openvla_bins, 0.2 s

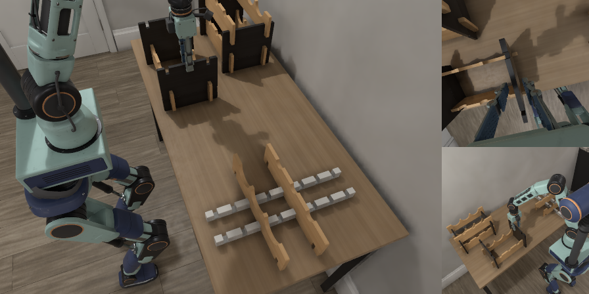R -117 -297 1095, 1 61 79, 36 74 -57, 38. Base. Camera 1642, 1 -60 -80

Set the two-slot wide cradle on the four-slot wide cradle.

133 123 102 128 130 131 71 128 128 128
